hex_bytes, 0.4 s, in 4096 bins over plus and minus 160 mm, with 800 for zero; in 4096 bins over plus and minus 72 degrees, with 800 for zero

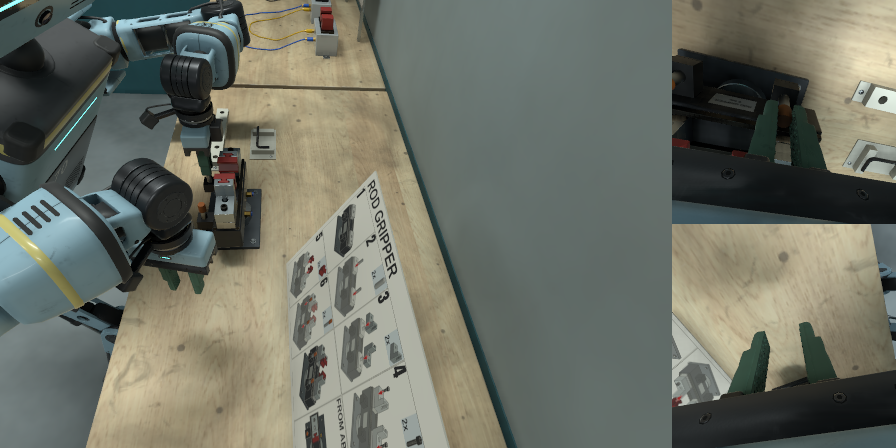R -197 568 344, 0 100 0, -99 0 12, 30. L -231 583 648, 0 100 0, -11 0 99, 13. Base. Camera 694, 7 75 65, 100 -9 0

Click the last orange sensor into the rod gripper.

800800800800800800B9D8037FE8B8800800800FFF800800800
